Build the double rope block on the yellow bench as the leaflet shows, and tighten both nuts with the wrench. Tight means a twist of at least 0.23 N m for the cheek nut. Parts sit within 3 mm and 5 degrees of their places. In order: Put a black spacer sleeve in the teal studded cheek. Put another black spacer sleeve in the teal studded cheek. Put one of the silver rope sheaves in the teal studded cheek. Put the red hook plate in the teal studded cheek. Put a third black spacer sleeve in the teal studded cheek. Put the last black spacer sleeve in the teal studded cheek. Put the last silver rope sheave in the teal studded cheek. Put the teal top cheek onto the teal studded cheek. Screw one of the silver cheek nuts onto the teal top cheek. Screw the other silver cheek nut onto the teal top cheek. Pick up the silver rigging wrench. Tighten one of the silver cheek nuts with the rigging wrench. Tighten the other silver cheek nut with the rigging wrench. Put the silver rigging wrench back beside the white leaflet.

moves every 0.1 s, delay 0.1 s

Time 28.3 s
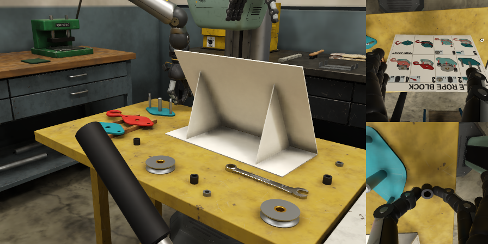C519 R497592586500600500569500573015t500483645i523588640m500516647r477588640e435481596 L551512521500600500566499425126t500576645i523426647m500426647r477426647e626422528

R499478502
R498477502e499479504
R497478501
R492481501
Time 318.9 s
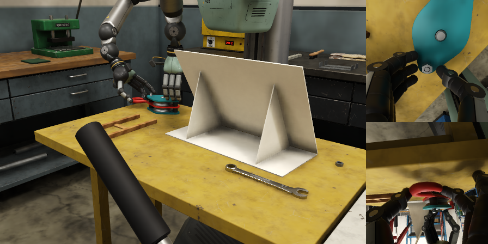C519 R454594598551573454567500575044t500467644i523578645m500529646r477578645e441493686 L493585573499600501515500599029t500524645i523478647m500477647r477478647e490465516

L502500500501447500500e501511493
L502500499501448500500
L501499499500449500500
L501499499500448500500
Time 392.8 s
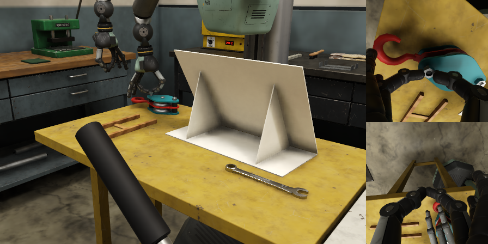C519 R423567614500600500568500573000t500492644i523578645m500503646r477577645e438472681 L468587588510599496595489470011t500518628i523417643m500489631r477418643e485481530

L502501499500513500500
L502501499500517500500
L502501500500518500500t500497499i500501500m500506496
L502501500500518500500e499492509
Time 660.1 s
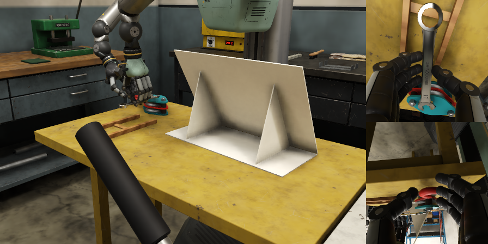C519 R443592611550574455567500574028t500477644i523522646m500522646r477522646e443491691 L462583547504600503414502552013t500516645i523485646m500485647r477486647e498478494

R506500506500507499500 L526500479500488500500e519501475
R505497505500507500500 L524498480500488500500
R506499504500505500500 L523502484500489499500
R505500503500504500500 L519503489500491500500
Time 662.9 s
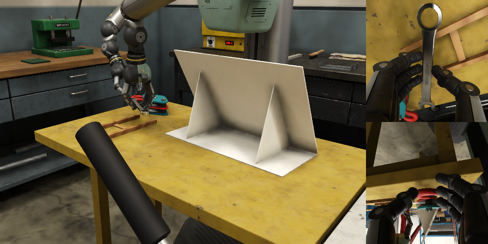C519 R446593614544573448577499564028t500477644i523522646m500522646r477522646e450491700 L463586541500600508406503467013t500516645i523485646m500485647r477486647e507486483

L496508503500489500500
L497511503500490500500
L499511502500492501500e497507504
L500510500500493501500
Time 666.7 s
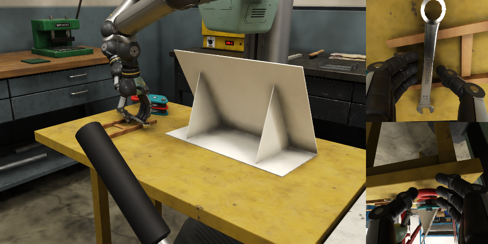C519 R446593614544573448577499564028t500477644i523522646m500522646r477522646e450491701 L459598544505600504417506445028t500524645i523478647m500478647r477478647e501494491

hold
hold
Lt500496500i500504500m500504500r500504500
Lt500495500i500505500m500505500r500506500
Lt500495500i500505500m500505500
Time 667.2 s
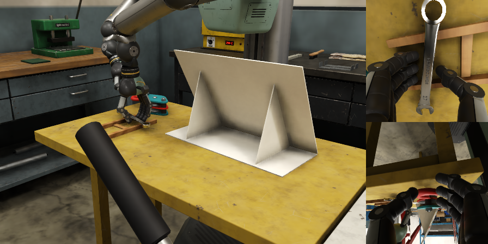C519 R447593614544573448577499564028t500477644i523522646m500522646r477522646e450492701 L459598544505600503417506444025t500523645i523480647m500479647r477479647e500494492

Lt500495500i500505500m500505500r500506500
Lt500495500i500505500m500505500r500505500
Lt500497499i500502499m500502499r500502499
Lt500493497i500503498m500503498r500503498
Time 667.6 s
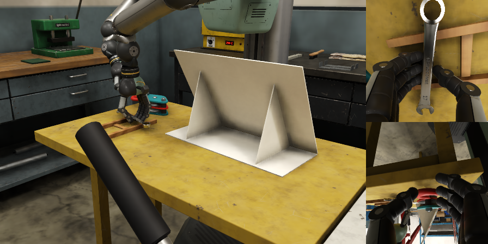C519 R447593614544573448577499564028t500477644i523522646m500522646r477522646e450492701 L459598544505600503417506444015t500518645i523485647m500485647r477485647e500494492

Lt500488495i500505498m500505498r500506498
Lt500486494i500506498m500506498r500507497
Li500507498m500507498r500508498
Lr500506498
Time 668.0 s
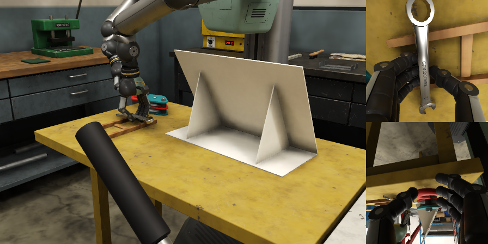C519 R447593614544573448577499564028t500477644i523522646m500522646r477522646e450492701 L459598544505600503417506444003t500509642i523489645m500489645r477489645e500494492

Lt500496499i500505499m500504499r500505499
Lt500499501
Lt500501501i500502500m500501500r500501500
Lt500500501i500500501m500500501r500499501
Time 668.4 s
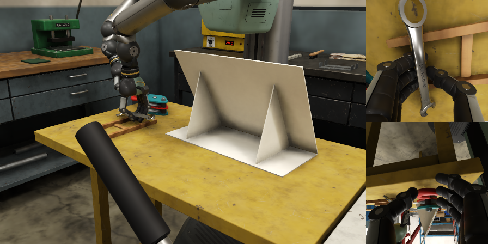C519 R447593614544573448577499564028t500477644i523522646m500522646r477522646e450492701 L459598544505600503417506444000t500507641i523493644m500491644r477494644e500494492

Lt500502501i500498501m500499501r500498501
L501499500499500501500t500503502i500498501m500499501r500497502
L501500500498500502500
L502500500498500503500t500503502i500499501m500499501
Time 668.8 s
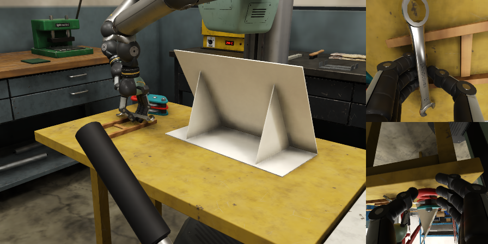C519 R447593614544573448577499564028t500477644i523522646m500522646r477522646e450492701 L459598544504600502417505444001t500509643i523491645m500490646r477491646e500494493

Li500499501r500499500
L502499499500500501500t500504501i500497501m500498501r500497500
Lt500505501i500496500m500496500r500495500
Lt500505500i500496500m500496500
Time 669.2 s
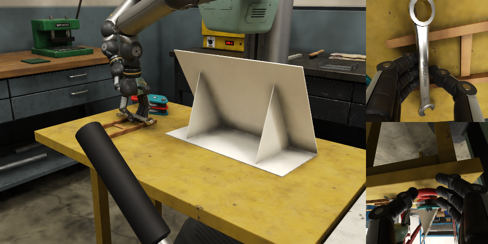C519 R447593614544573448577500564028t500477644i523522646m500522646r477522646e450492701 L459598544502600501417502444005t500512644i523489647m500489647r477489646e500494492

Lt500504500
L501499500t500502500
Lt500503500i500497500m500497500r500497500
hold
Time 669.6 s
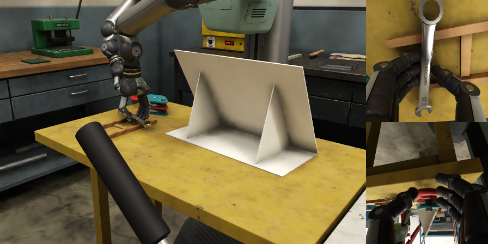C519 R447593614544573448577499564028t500477644i523522646m500522646r477522646e450492701 L459598544502600501417502444013t500516645i523485647m500485647r477485646e500494492

Lt500504500i500497500m500497500r500497500
Li500497500m500497500r500497500
hold
hold
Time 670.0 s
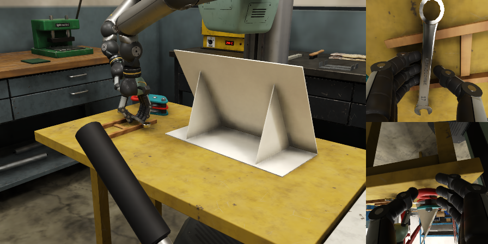C519 R447593614544573448577499564028t500477644i523522646m500522646r477522646e450492701 L459598544502600501417502444021t500520645i523482647m500481647r477481647e500494492

Lt500503500i500497500m500498500r500498500
Li500498500m500498500r500498500
Lt500504500i500497500m500497500r500497500
Li500497500m500497500r500497500
Li500498500
hold
Lt500503500i500498500m500497500r500497500
hold
Lt500502500i500498500m500498500r500498500
hold
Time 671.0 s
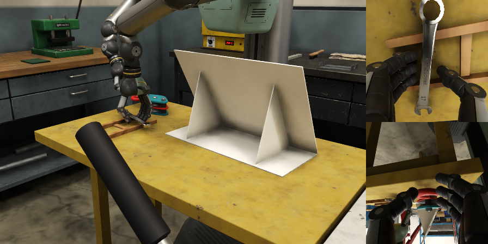C519 R447593614544573448577499564028t500477644i523522646m500522646r477522646e450492701 L459598544502600501417502444033t500526645i523476647m500475647r477475647e500494492

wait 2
L502499500t500497500i500503500m500503500r500503500
Lt500497499i500502499m500502499r500502499
L502498501t500499500i500502500m500501500r500501500
L502497501499501501500t500499500m500501500r500501500
L502497501t500494499i500503500m500503500r500503500
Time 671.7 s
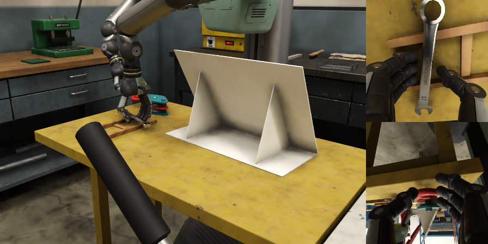C519 R447593614544573448577499564028t500477644i523522646m500522646r477522646e450492701 L459598545502600501417502444030t500525644i523477646m500477646r477477646e500494492

L502498500t500500501i500501500m500500501r500500501
Lt500495499i500503499m500503499r500503499
Lt500502501i500499500m500499500r500499500
Lt500501500i500499500m500500499r500501500
Lm500499500r500499500
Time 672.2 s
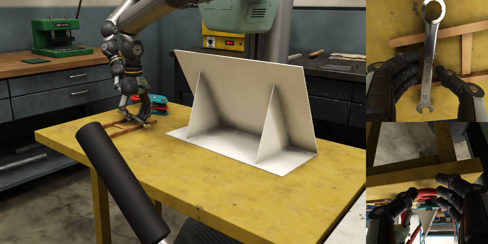C519 R447593614544573448577499564028t500477644i523522646m500522646r477522646e450492701 L460597545501600500417501445026t500522645i523479646m500478646r477478646e500494492

hold
hold
L501499500
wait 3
L502498500
hold
hold
L501499499t500499500i500501500m500501500r500501500
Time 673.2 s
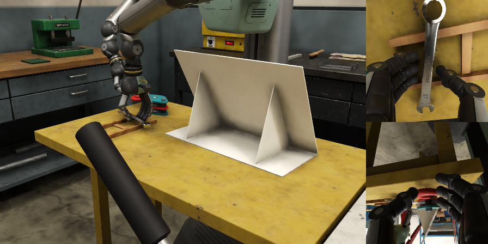C519 R447593614544573448577499564028t500477644i523522646m500522646r477522646e450492701 L460597545501600500417501445028t500523645i523478646m500478646r477478646e500493492

Lt500495500i500504500m500504500r500504500
hold
Li500504500m500504500r500504500
Lt500496500i500504500m500504500r500504500
Lt500496500i500504500m500504500r500504500
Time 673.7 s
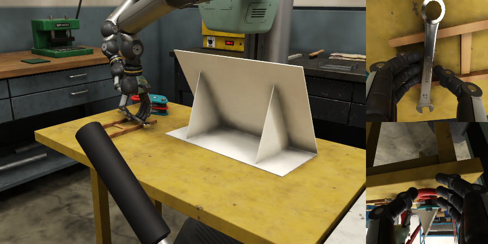C519 R447593614544573448577499564028t500477644i523522646m500522646r477522646e450492701 L459597545501600500417501445019t500519645i523482646m500482646r477482646e500493492

Li500504500m500504500r500504500
Lt500498499i500501500m500499500r500500499
Lt500493497i500502499m500502499r500502499
Lt500489495i500504498m500504498r500504498
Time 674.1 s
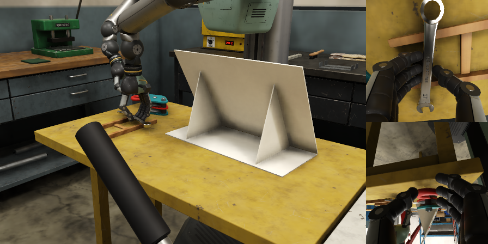C519 R447593614544573448577500564028t500477644i523522646m500522646r477522646e450492701 L460597545501600500417501445016t500517645i523484647m500484646r477484646e500493492

Li500505497
Lt500489496i500507498m500506498r500506498
hold
hold
Lt500490496
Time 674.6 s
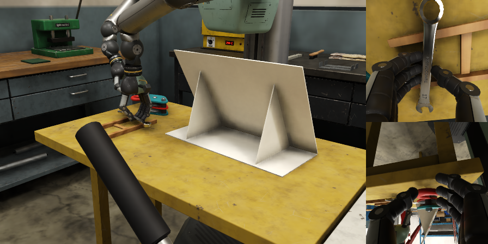C519 R447593614544573448577499564028t500477644i523522646m500522646r477522646e450492701 L459597545501600500417501445013t500515644i523485646m500484646r477484646e500493492

hold
hold
L502496500500501499500
L502493500
L502490499501502500500
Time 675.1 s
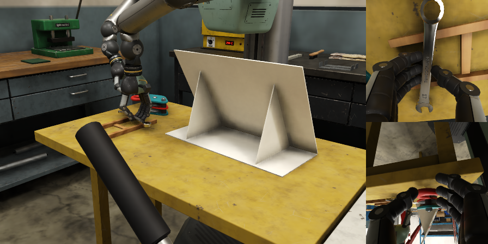C519 R447593614544573448577499564028t500477644i523522646m500522646r477522646e450492701 L460597545502600500416502445013t500515644i523485646m500484646r477484646e500493493

L504487498501503501500
L505483498500504500500
L505481498500504500500e500486498
L507481498500507500500e501479497
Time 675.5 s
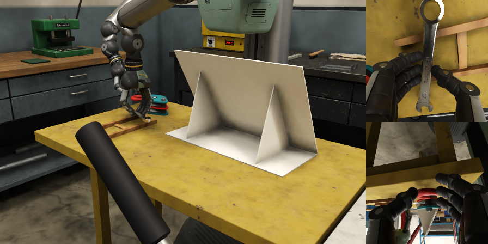C519 R447593614544573448577499564028t500477644i523522646m500522646r477522646e450492701 L461591544502600501414502449013t500515644i523485646m500484646r477484646e501490491

Re500503500 L510484496500511500500e500476497
L511489495501513499500
L512493495501513499500
L511496495501513499500
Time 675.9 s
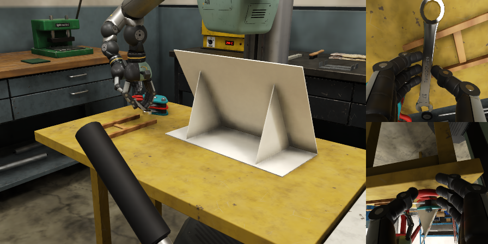C519 R447593614544573448577499564028t500477644i523522646m500522646r477522646e450492701 L464585543502600501407502462013t500515644i523485646m500484646r477484646e502481489

L512499496501513499500
L512499496500512499500
L512499495500513499500
L511499495500513499500
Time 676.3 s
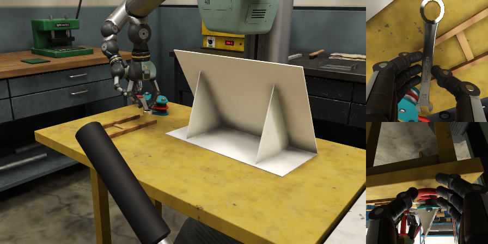C519 R447593614544573448577499564028t500477644i523522646m500522646r477522646e450492701 L469584541504600501402504481013t500515644i523485646m500484646r477484646e504480486

L512500496501513499500
L512500496501513499500e502495499
L511499496500513499500
L509499496500512500500
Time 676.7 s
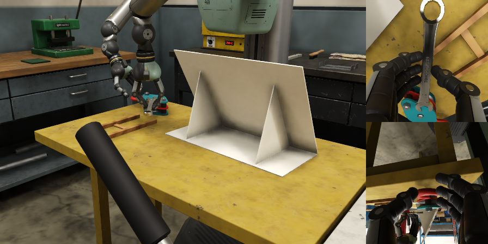C519 R447593614544573448577499564028t500477644i523522646m500522646r477522646e450492701 L473585539506600501400506501013t500515644i523485646m500484646r477484646e505478485

L508499497500510500500
L508499497500508499500
L507499497500507499500
L506499498500505500500
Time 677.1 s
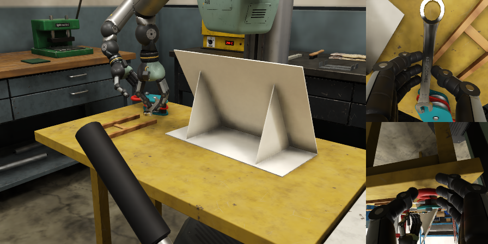C519 R447593614544573448577499564028t500477644i523522646m500522646r477522646e450492701 L477584538507600500402507517013t500515644i523485646m500484646r477484646e506477484

L504499499500503500500
L503499500500502500500
hold
hold
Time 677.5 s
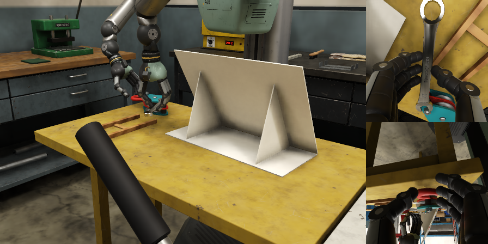C519 R447593614544573448577499564028t500477644i523522646m500522646r477522646e450492701 L478584537507600499403507523013t500515644i523485646m500485646r477484646e506476483

hold
L501499500
L501500501501499500500t500491497i500507497
L502502502
L503502502501499500500
L503502503501498500500
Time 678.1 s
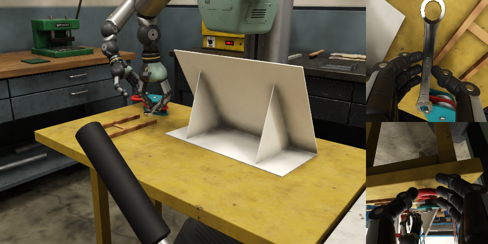C519 R447593614544573448577499564028t500477644i523522646m500522646r477522646e450492701 L478585538507600500403507522013t500516644i523486646m500485646r477484646e506477483

L502502503
L501502502500499500500
L501501501
L501500501501499500500
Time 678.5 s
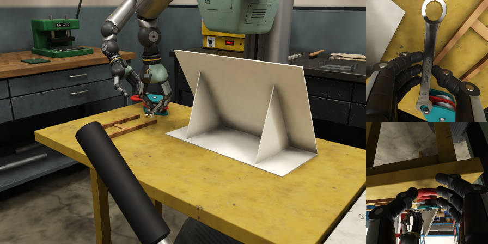C519 R447593614544573448577499564028t500477644i523522646m500522646r477522646e450492701 L478586539507600501402507520013t500516644i523486646m500485646r477484646e506478484

hold
L501499500500500500500
hold
hold
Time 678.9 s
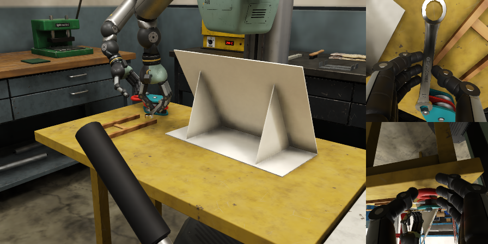C519 R447593614544573448577499564028t500477644i523522646m500522646r477522646e450492701 L478587540507600501402507520013t500516644i523486646m500485646r477484646e506479484

L502499501
L502499502
L502499504500500501500
L501499505
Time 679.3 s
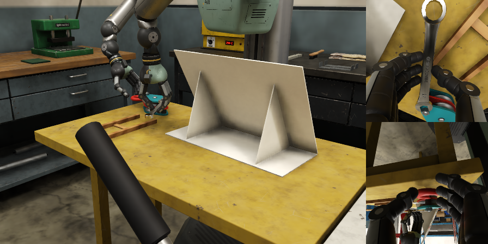C519 R447593614544573448577499564028t500477644i523522646m500522646r477522646e450492701 L478587540507600501402507520013t500516644i523486646m500485646r477484646e506479484

L501499505500500501500
L502499503
L502499501
hold
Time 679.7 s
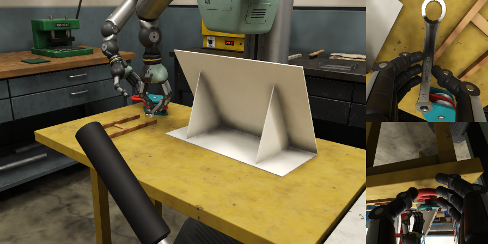C519 R447593614544573448577499564028t500477644i523522646m500522646r477522646e450492701 L478587542506600501402506520013t500516644i523486646m500485646r477485646e505479485

hold
L502499501
L502499502
L501499504
L501499504
